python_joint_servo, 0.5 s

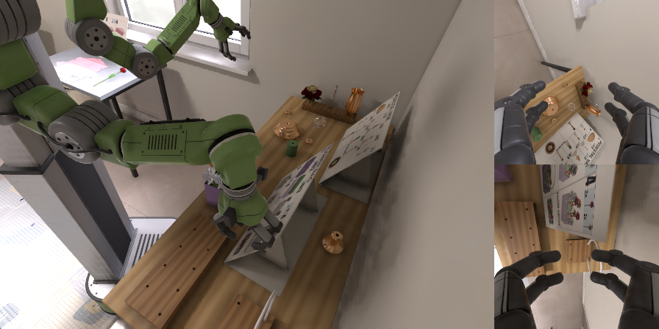R joints 21 -20 82 47 43 -124 53, 529 -359 1025, 12 -6 -99, 85 -51 14, 40, tips 18 -28 131, 18 27 131, -18 28 131, -18 -28 131. L joints 41 -17 52 89 153 98 -32, 514 533 1098, 53 41 -74, 58 46 67, 95, tips 18 56 147, 18 -55 147, -18 -55 147, -18 56 147. Torso joints 839. Base. Camera 507 -654 1535, 4 71 -70, 100 -3 2
right.servo_j([0.367, -0.351, 1.426, 0.827, 0.748, -2.161, 0.928])
right.gripper.move(0.040)
right.move_thumb(0.018, -0.028, 0.131)
right.move_index(0.018, 0.027, 0.131)
right.move_middle(-0.018, 0.028, 0.131)
right.move_ring(-0.018, -0.028, 0.131)
left.servo_j([0.721, -0.291, 0.910, 1.555, 2.676, 1.703, -0.554])
left.gripper.move(0.095)
left.move_thumb(0.018, 0.056, 0.147)
left.move_index(0.018, -0.055, 0.147)
left.move_middle(-0.018, -0.055, 0.147)
left.move_ring(-0.018, 0.056, 0.147)
torso.move(0.839)
base.move(0.000, 0.000, 0.000)

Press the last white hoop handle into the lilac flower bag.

right.servo_j([0.557, -0.098, 1.153, 0.722, 0.648, -1.946, 0.640])
right.move_index(0.018, 0.028, 0.131)
left.servo_j([0.721, -0.292, 0.910, 1.556, 2.675, 1.703, -0.554])
left.move_index(0.018, -0.056, 0.147)
